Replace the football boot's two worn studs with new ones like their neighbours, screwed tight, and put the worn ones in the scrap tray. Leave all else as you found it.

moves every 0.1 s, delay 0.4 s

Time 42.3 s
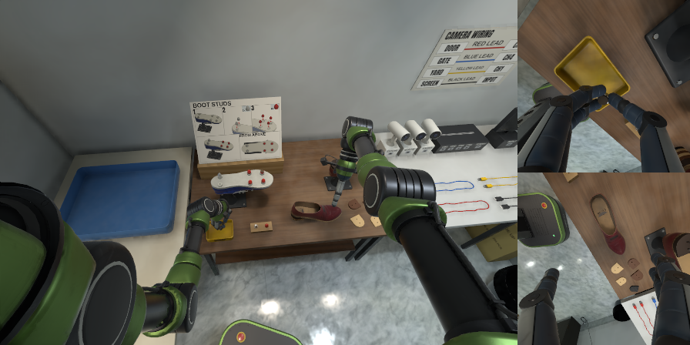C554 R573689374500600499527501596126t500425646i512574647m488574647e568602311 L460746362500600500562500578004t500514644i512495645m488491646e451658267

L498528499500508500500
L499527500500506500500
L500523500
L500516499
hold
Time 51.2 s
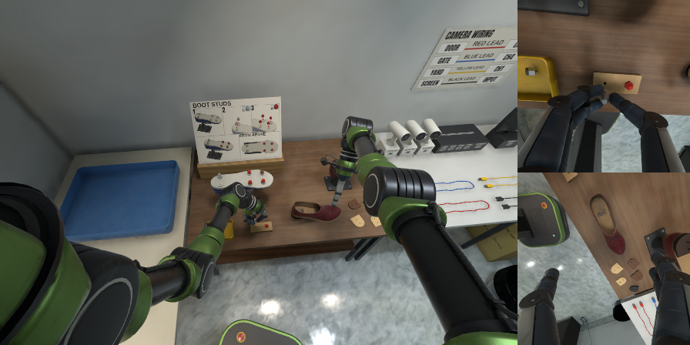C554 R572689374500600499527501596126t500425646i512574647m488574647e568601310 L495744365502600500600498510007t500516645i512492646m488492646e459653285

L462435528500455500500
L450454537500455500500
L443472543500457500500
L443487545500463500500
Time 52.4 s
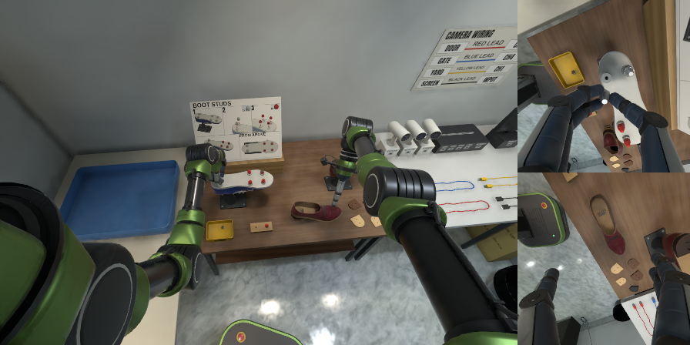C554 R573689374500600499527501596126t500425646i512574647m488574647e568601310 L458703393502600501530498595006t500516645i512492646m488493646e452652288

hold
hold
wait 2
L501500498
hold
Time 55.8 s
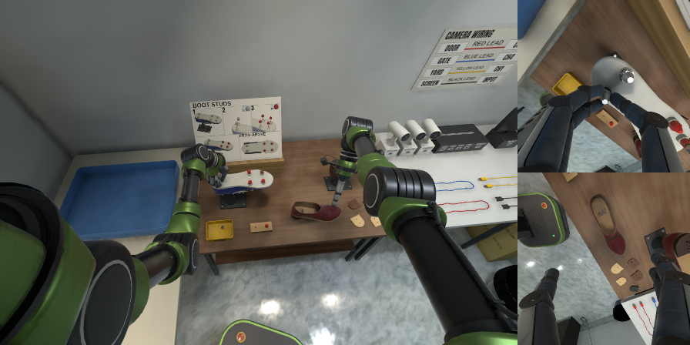C554 R573689374500600499527501596126t500425646i512574647m488574647e568602310 L456713394498600499574502568007t500517645i512493646m488493645e449649296

L500499500499574502500
L500499499499574501500
L500499499499574500500
L500499499499574500500
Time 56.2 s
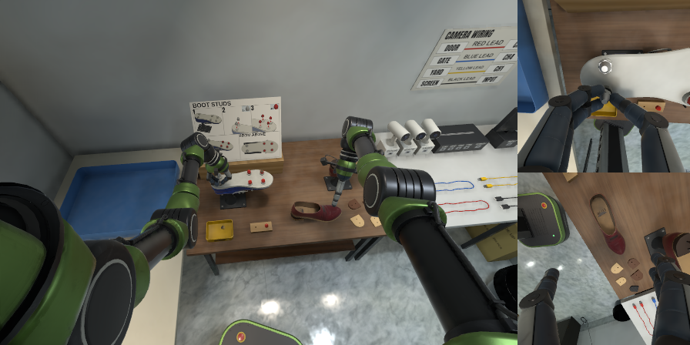C554 R572689374500600499527500596126t500425646i512574647m488574647e568602310 L456713395492600502599508492006t500516645i512493646m488494646e448640310

L500499499499574500500
L501499498499574501500
L501499498500574501500
L501499498500575501500
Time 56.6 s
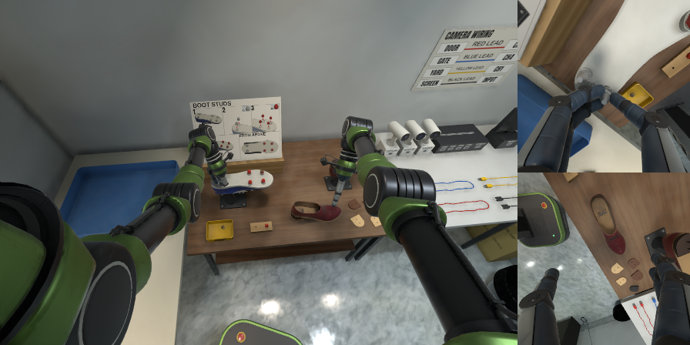C554 R572689374500600500527500596126t500425646i512574647m488574647e568602311 L457713395494600508561510421006t500516645i512493646m488494646e450630322

L501499498500575501500
L500499498500574502500
L501499498500574502500
L501500498500574503500
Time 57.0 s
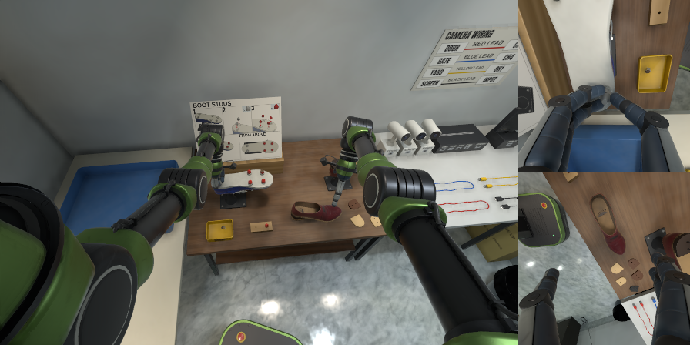C554 R573689374500600499527500596126t500425646i512574647m488574647e568602311 L457713395502600509483510402006t500517645i512493645m488494645e455625326

L501500498501575503500
L501499498501575504500
L500499498502574505500
L500499498503574505500
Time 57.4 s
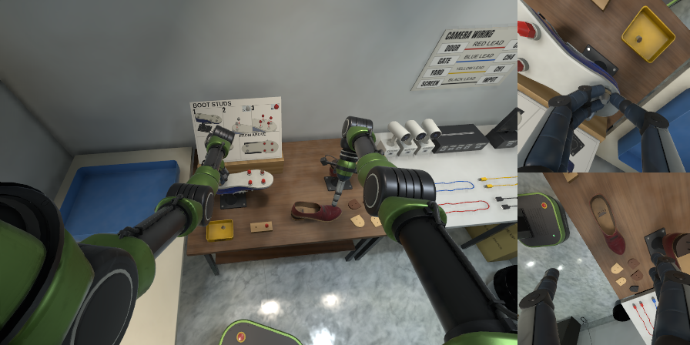C554 R573689374500600499527501596126t500425646i512574647m488574647e568601310 L457713395509599505416510446006t500517645i512493645m488494645e459633318

L500499498504573504500
L499497498504556503500
L499494498i500502500m500501500
L500492498502514501500
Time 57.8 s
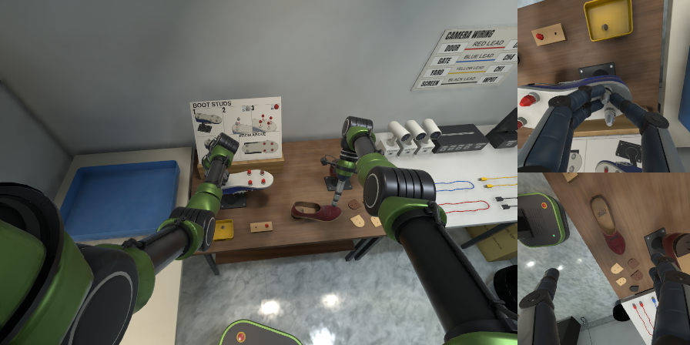C554 R573689374500600499527501596126t500425646i512574647m488574647e568601310 L457713395508600497404508526006t500517645i512493645m488494645e459642306

L500489499
L500491498
Li500502499m500503499
Lt500499500i500501500m500501500
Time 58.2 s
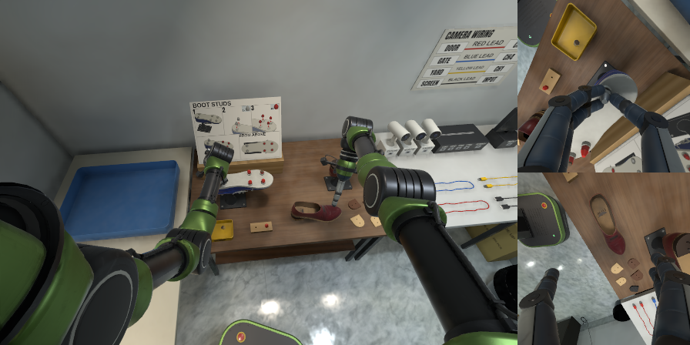C554 R573689374500600499527501596126t500425646i512574647m488574647e568601310 L457713394502600497439504580006t500516645i512493646m488494646e457649296

hold
hold
hold
Li500499500
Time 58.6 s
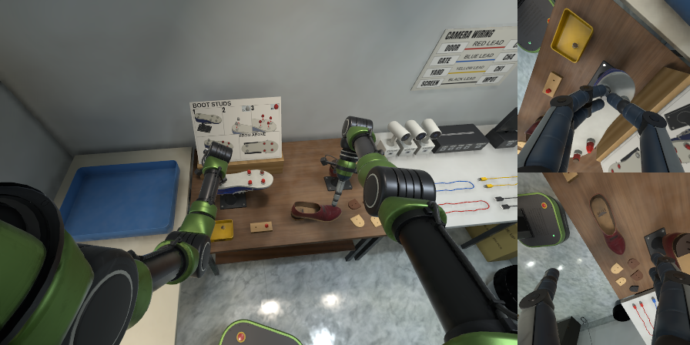C554 R573689374500600499527501596126t500425646i512574647m488574647e568602310 L457711394502600498443503582001t500513644i512495645m488495646e456649295

L501499499t500503501i500493501m500494501
Lt500508501i500486501m500486501
Lt500510501i500484501m500484501
Lm500488500
Li500493500
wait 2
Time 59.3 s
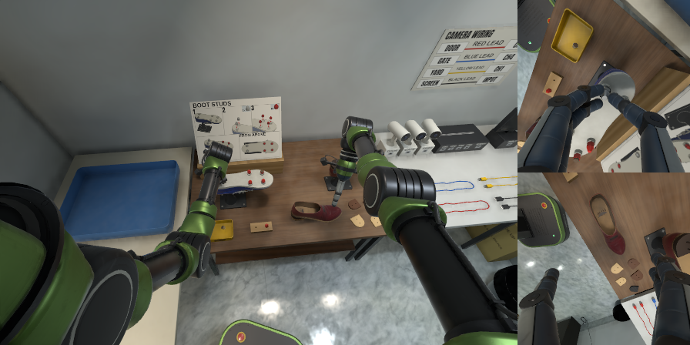C554 R573689374500600499527501596126t500425646i512574647m488574647e568602310 L457711394502600498443503582010t500516645i512490646m488490646e456649295

hold
L500497498
L500496498500491500500
L501496499499470499500
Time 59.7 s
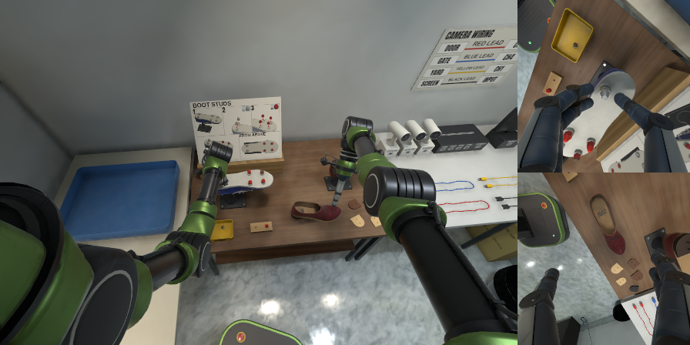C554 R573689374500600499527501596126t500425646i512574647m488574647e568602310 L457710394502600498443503582029t500524646i512478647m488478646e456649295

L501496499499449499500
L500495500498435498500
L499495500499429497500
L499496500499427497500
L499497500499426498500
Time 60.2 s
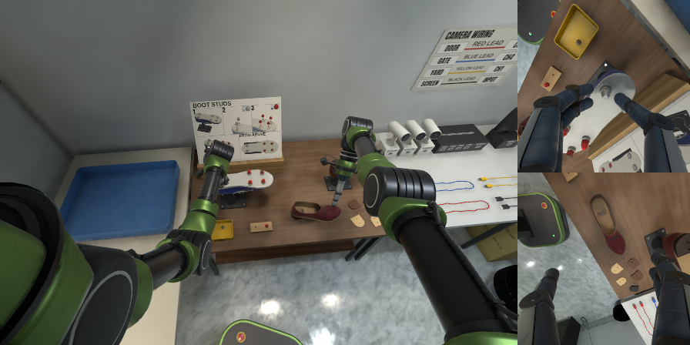C554 R573689374500600499527501596126t500425646i512574647m488574647e568602310 L457710394503600497429504571029t500524646i512477647m488478646e457649296

L499498499499426499500
L499499499499426500500
L499500498499426500500
L499500498499426501500
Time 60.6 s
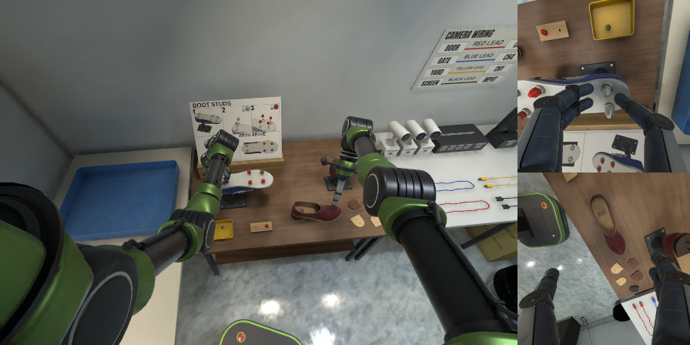C554 R572689374500600499527501596126t500425646i512574647m488574647e568601310 L457709394509600501400509500029t500524646i512477647m488478646e459642306

L499500498499426501500
L498499497499426500500
L498499497499426500500
L498499496500426499500
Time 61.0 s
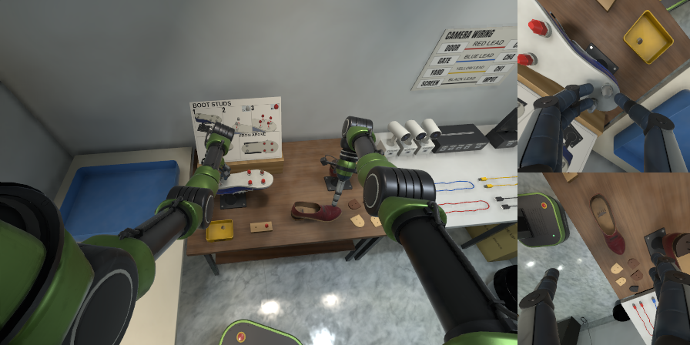C554 R573689374500600499527501596126t500425646i512574647m488574647e568602310 L457710395506600507433510426029t500524646i512477647m488478646e458633318

L500500496500426499500
L500500496500426499500
L500500497500426499500
L499500498500425499500
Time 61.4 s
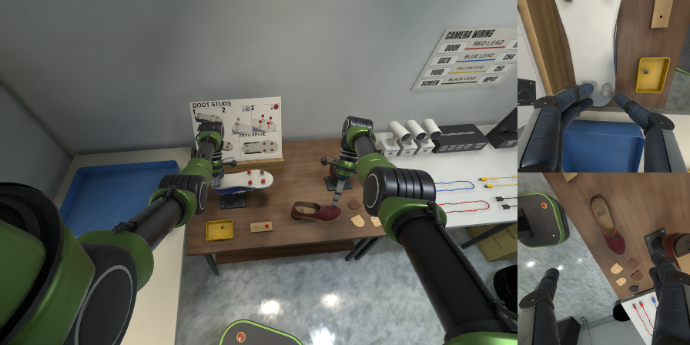C554 R572689374500600499527501596126t500425646i512574647m488574647e568602310 L457710395499600509500509400029t500524646i512477647m488478646e454627324

L500500498500425498500
L500500497500425496500
L501500497501426495500
L501500497502426495500
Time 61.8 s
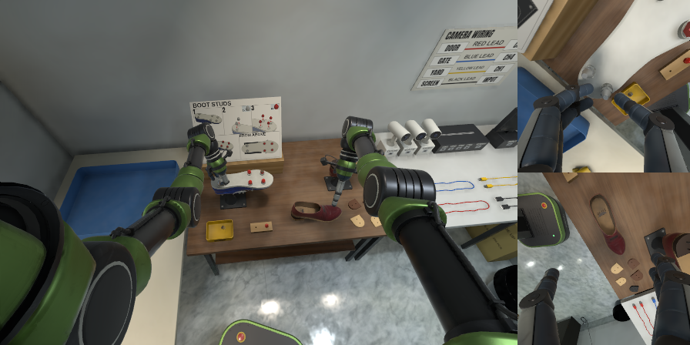C554 R573689374500600499527501596126t500425646i512574647m488574647e568602310 L457711395492600505580510441029t500524646i512477647m488478646e450633318

L501502497502426496500
L502504498503427497500
L502505498503428498500
L503505499503435499500
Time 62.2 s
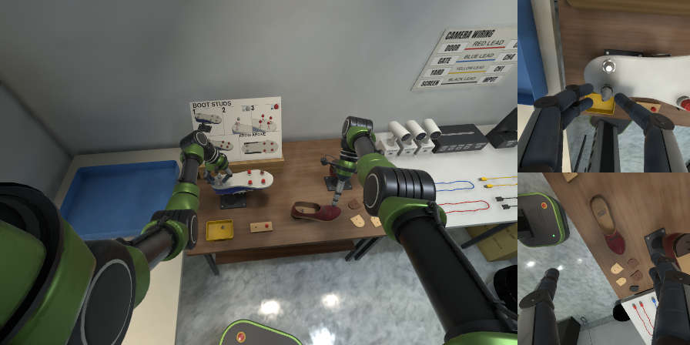C554 R573689374500600499527501596126t500425646i512574647m488574647e568601310 L456711395493600498598507521029t500524646i512477647m488478646e448642307

L502503500503456500500
L502501500
hold
hold
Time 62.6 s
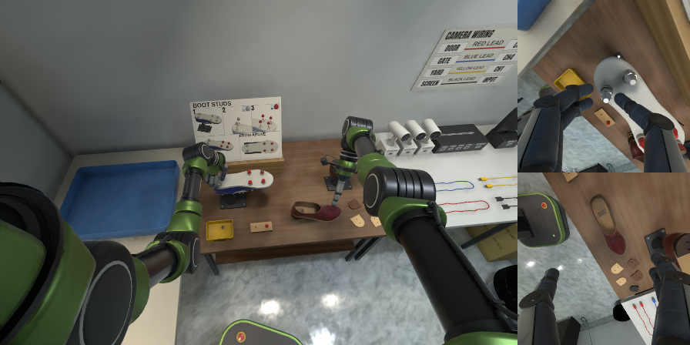C554 R573689374500600499527501596126t500425646i512574647m488574647e568602310 L456713394499600496551504586029t500524646i512477647m488478646e450649295

L500499498500499500500
hold
hold
L500500499500498501500t500498500i500502500m500501500
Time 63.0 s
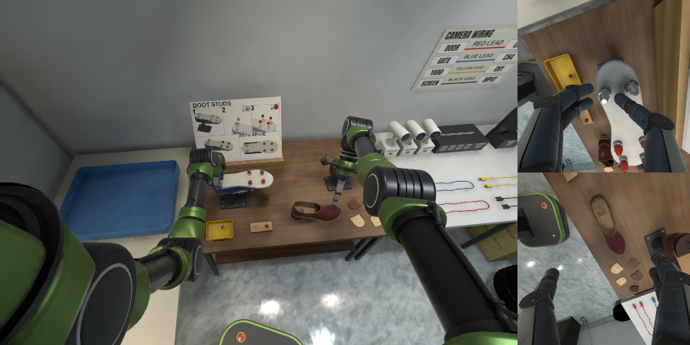C554 R573689374500600499527501596126t500425646i512574647m488574647e568601310 L457713394500600498525502597029t500524646i512477647m488478646e452651292

L499500499500497501500t500494500i500505500m500505500
L500500498500496500500
L500500498500496500500t500494500i500505500m500505500
Lt500494500i500505500m500505500
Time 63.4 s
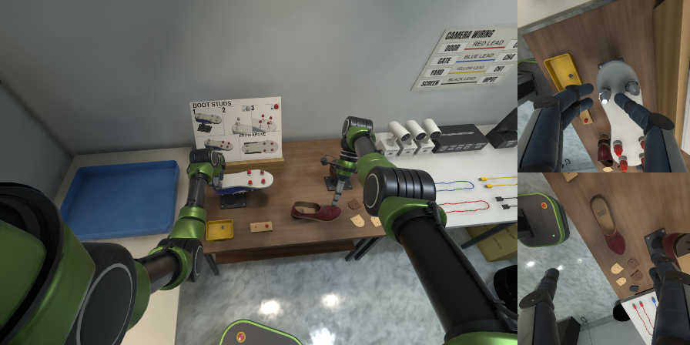C554 R573689374500600499527501596126t500425646i512574647m488574647e568601310 L457713394500600498524502597029t500524646i512477647m488478646e452651292

Lt500499500i500505500m500505500
L500500498i500505500m500505500
L500501498i500505500m500505500
Li500505500m500505500
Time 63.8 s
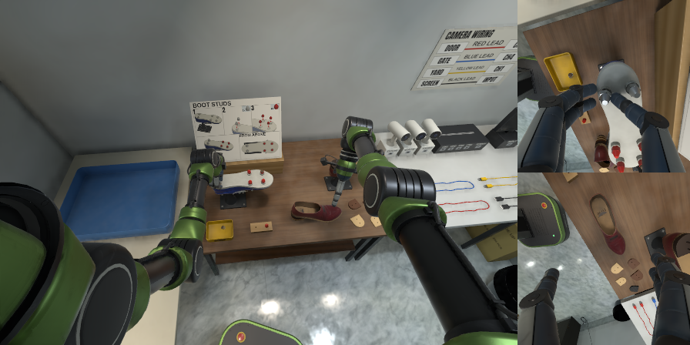C554 R573689374500600499527501596126t500425646i512574647m488574647e568602310 L457714394500600497520503598018t500518646i512483647m488483647e452651291

L500500498500503500500i500505500m500505500
L500500499500520500500i500505500m500505500
L499499499500540500500i500505500m500505500
L499499499499558500500t500494498i500502499m500502499
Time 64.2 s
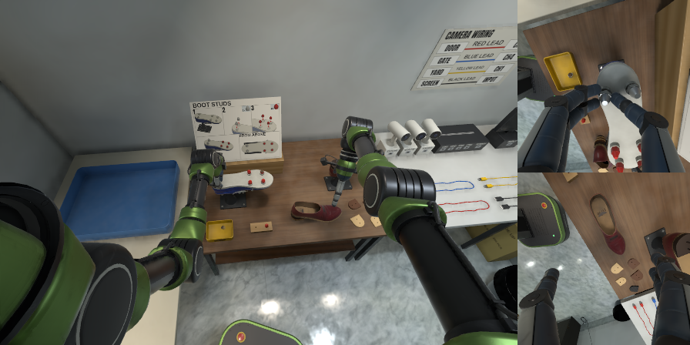C554 R573689374500600499527501596126t500425646i512574647m488574647e568602310 L457714394499600497519503598012t500518646i512489647m488489647e452651291

L499499500499568500500t500488495i500504497m500504497
L500499501499574501500t500484494i500508496m500507496
L500498500499576502500i500508496
L499498500499577503500t500487495
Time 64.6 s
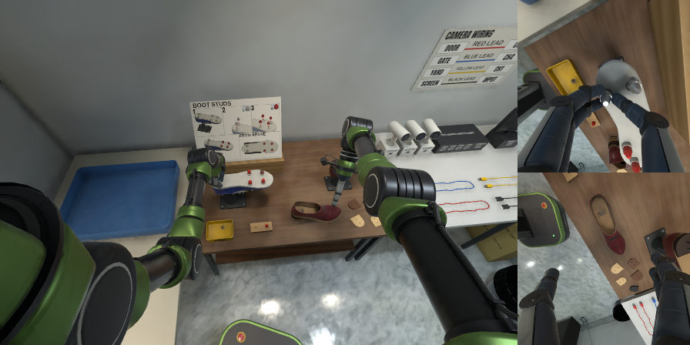C554 R573689374500600499527501596126t500425646i512574647m488574647e568602310 L456714394498600497544504590008t500519646i512493647m488494647e451650293

L499498500500577503500i500509496
L499497501500577502500m500503498
L499497501500577501500m500500499
L499498500499576500500i500512494
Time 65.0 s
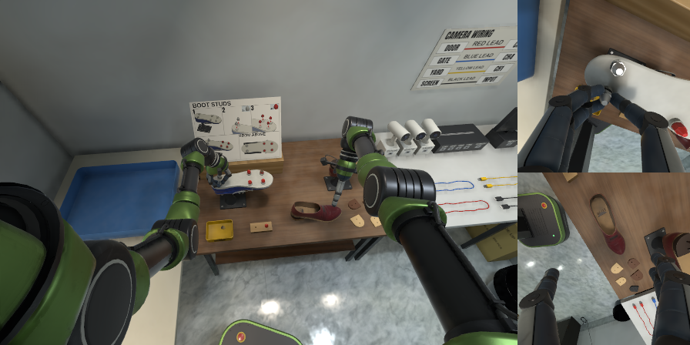C554 R572689374500600499527501596126t500425646i512574647m488574647e568602310 L456715394493600498595507530005t500516645i512492647m488496645e448645302

L500497499499576500500
L500497499499576500500
L500496499499577500500
L501496499499577501500
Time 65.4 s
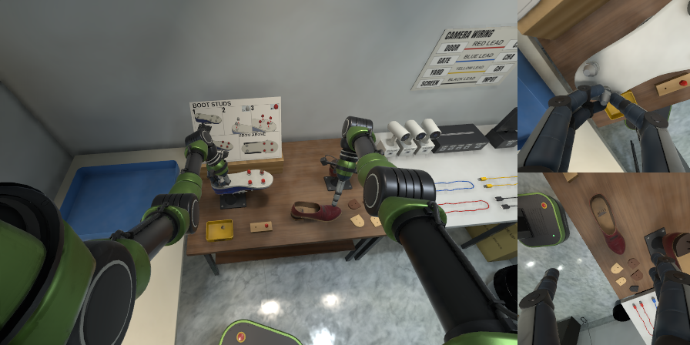C554 R572689374500600499527500596126t500425646i512574647m488574647e568602310 L456715394492600505584510447004t500516645i512492647m488498644e449636315

L501496499499577501500
L501496499499577502500
L501496499500577502500
L501496499500577502500
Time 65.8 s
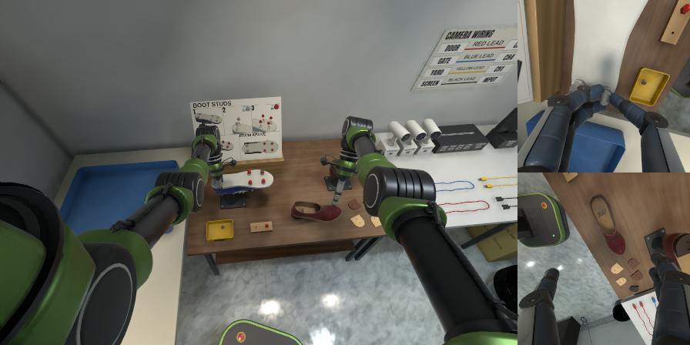C554 R573689374500600499527500596126t500425646i512574647m488574647e568602310 L457715395499600510515510402004t500516645i512492646m488498644e452626325

L501496498501577502500i500513494m500501500
L501497498500577502500
L501497497501577504500
L501497497501577505500
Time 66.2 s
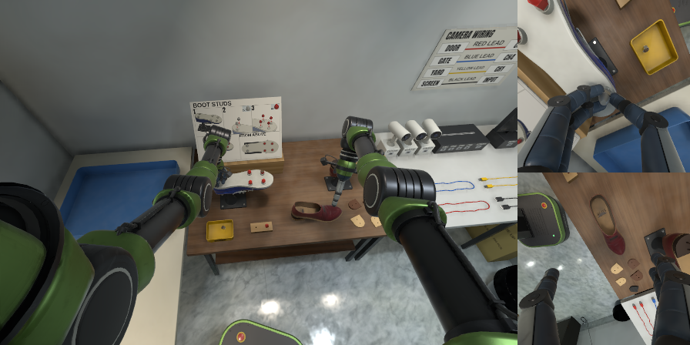C554 R573689374500600499527501596126t500425646i512574647m488574647e568601310 L457715395506600507444510418004t500516645i512492646m488497644e457628323

L501497497502577506500
L501497496503577505500
L500497496504576504500
L499497497504559503500m500500501
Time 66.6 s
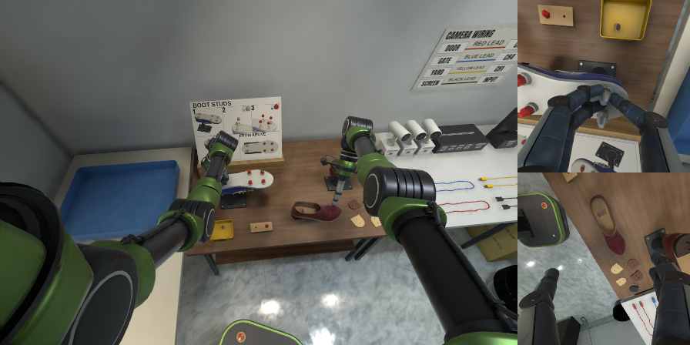C554 R573689374500600499527501596126t500425646i512574647m488574647e568601310 L457715394509600499400509500004t500516645i512491646m488497644e459638312

L499497498504536502500
L499497498
hold
hold
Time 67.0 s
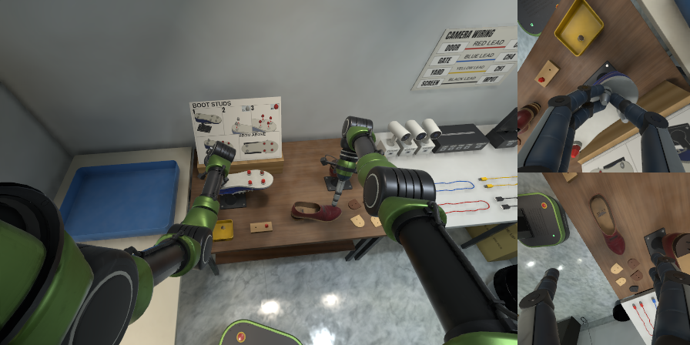C554 R573689374500600499527501596126t500425646i512574647m488574647e568602310 L457715394503600496434505575004t500516645i512492646m488498644e457647298

hold
L498496498t500492497i500509496m500499500
L498495497500496500500t500498499i500502499m500499500
L498494497499476500500t500501500i500499500
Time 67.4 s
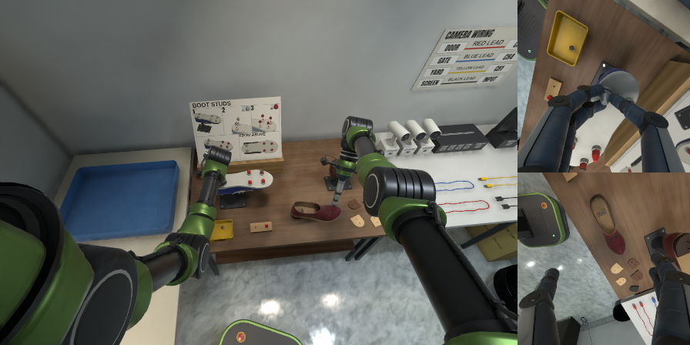C554 R572689374500600499527501596126t500425646i512574647m488574647e568602310 L457715394501600497452503587004t500516645i512492646m488498645e456650294

L499493497499454499500t500502500i500497500m500498500
L499494498499436499500t500503500i500496500m500497500
L498494500499428498500t500504500i500492500m500494500
L498495501499425498500t500506500i500490500m500485500
L498496502499425498500m500484500
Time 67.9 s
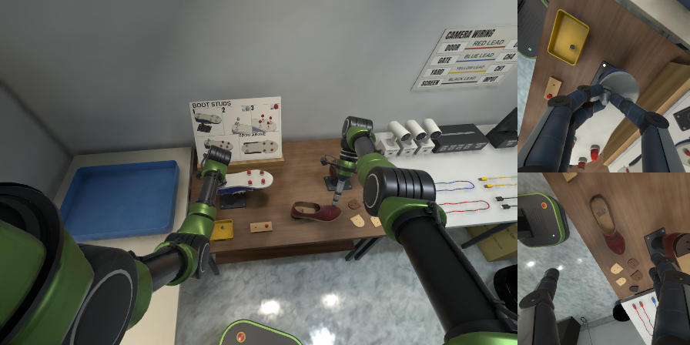C554 R572689374500600499527501596126t500425646i512574647m488574647e568601310 L457714394502600497450503586006t500517645i512492646m488497645e456649294

L499497501499425499500t500501500m500489500
L499498500499425500500t500497500m500497500
L499497499500425500500
L499497498500425501500m500502501
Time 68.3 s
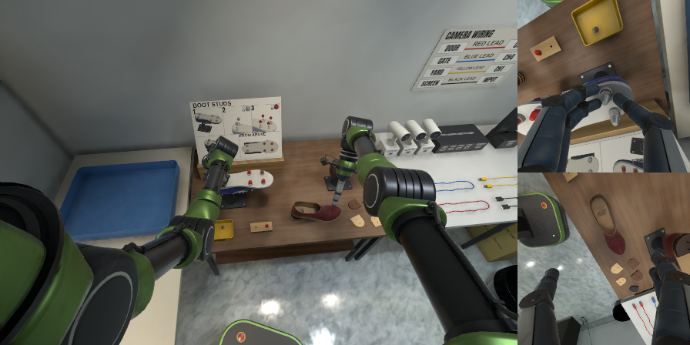C554 R572689374500600500527500596126t500425646i512574647m488574647e568602310 L457713394508600499404508525020t500523645i512484646m488488646e459643305

L499497497499425500500t500499500
L499497497499425500500
L498497497499425500500
L498497497499425500500m500499500
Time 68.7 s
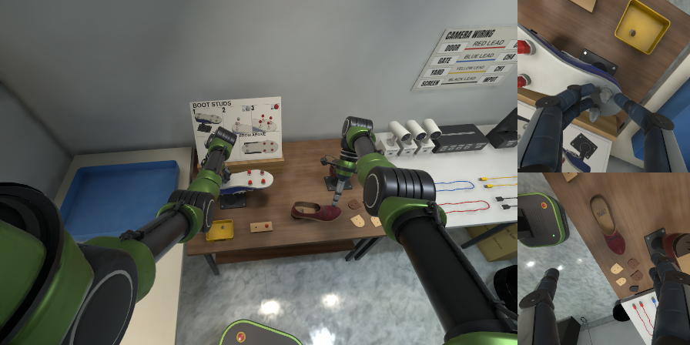C554 R573689374500600499527501596126t500425646i512574647m488574647e568602310 L457713395508600506417510444027t500523646i512479646m488478646e458633317

L498498496499425499500
L499498497500425499500
L500498496500425499500
L500498497500425499500
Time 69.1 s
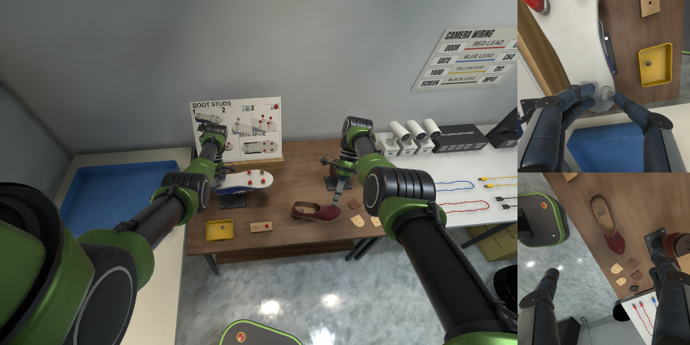C554 R572689374500600499527501596126t500425646i512574647m488574647e568602310 L457713395501600510487510401025t500522646i512479646m488481647e455626325

L500498497500425498500
L500498498500425497500
L500499498500425496500
L501499498501425495500
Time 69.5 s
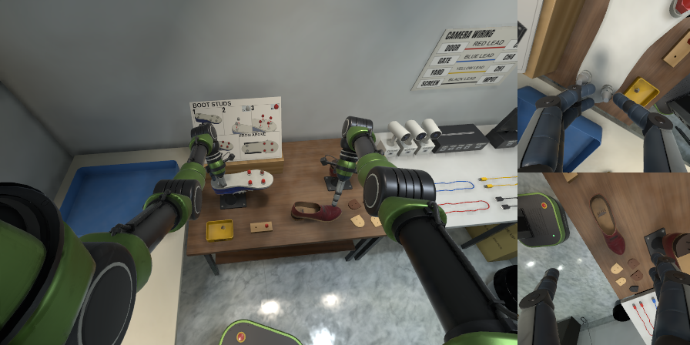C554 R573689374500600499527501596126t500425646i512574647m488574647e568602310 L456713395494600507557510418025t500522646i512480646m488479647e450631320

L501500497502425496500
L501501497503425497500
L502502496503426498500
L502502497503430499500
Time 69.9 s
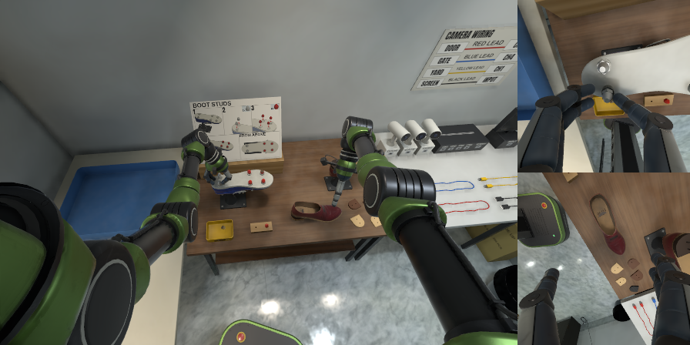C554 R573689374500600499527501596126t500425646i512574647m488574647e568602310 L456713395492600499600508498026t500522646i512480646m488479647e448640309

L503501498503449499500
L502500500503471500500
hold
L500499499
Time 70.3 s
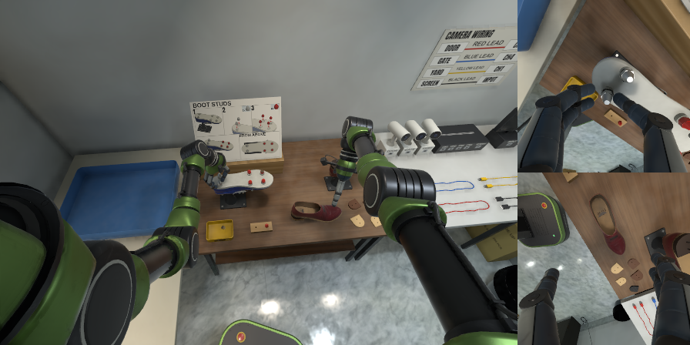C554 R573689374500600499527501596126t500425646i512574647m488574647e568602310 L456713394497600496575505566026t500522646i512480646m488479647e450648297

hold
hold
L500499499500499500500t500495500i500504500m500506500
L501499499500498500500
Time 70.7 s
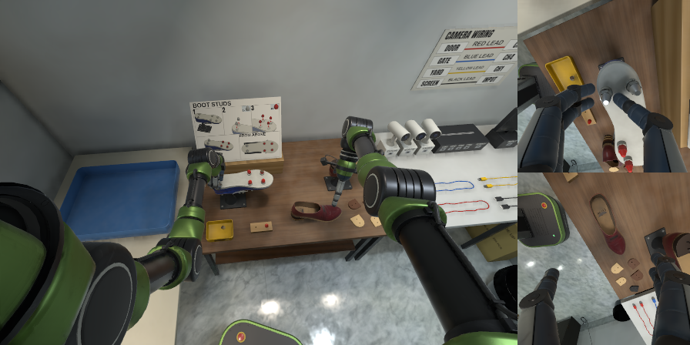C554 R573689374500600499527501596126t500425646i512574647m488574647e568601310 L456714394500600497529503596026t500522646i512480646m488479647e452651292

Lt500495500i500505500m500506500
L501500499500498501500t500501500i500505500m500506500
Lt500501500m500506500
Li500505500m500506499
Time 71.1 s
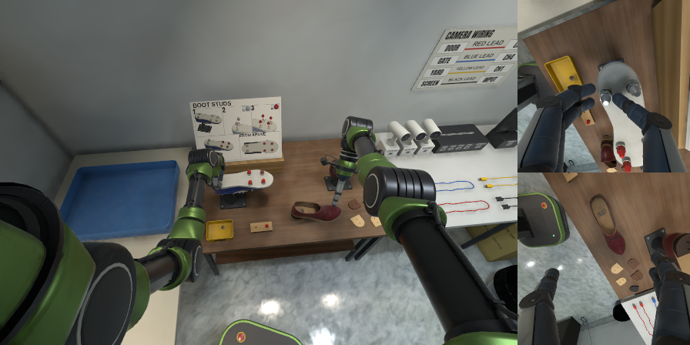C554 R573689374500600499527501596126t500425646i512574647m488574647e568601310 L456714394500600498527502596021t500520646i512481646m488482647e452651291

Li500505500m500506499
Li500505500m500505500
L500500499i500505500m500505500
L500500499500503500500i500505500m500499500
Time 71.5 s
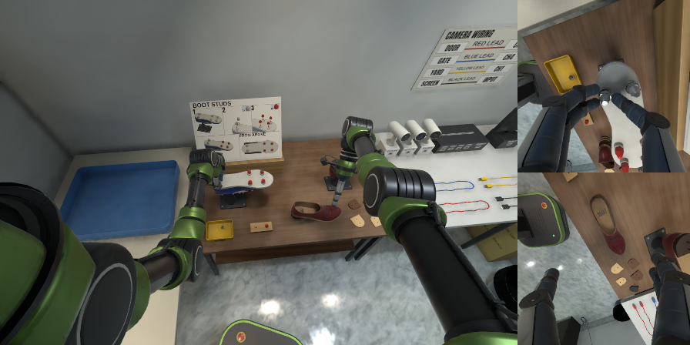C554 R573689374500600499527501596126t500425646i512574647m488574647e568602310 L456714394499600498526503597015t500519646i512486646m488488647e452651291

L499500499500521500500t500498499i500501500m500502499
L499500499499542500500t500493498i500502499m500505498
L499500500499559500500t500490496i500505497m500508497
L500499501499569500500t500489496i500506497m500508497
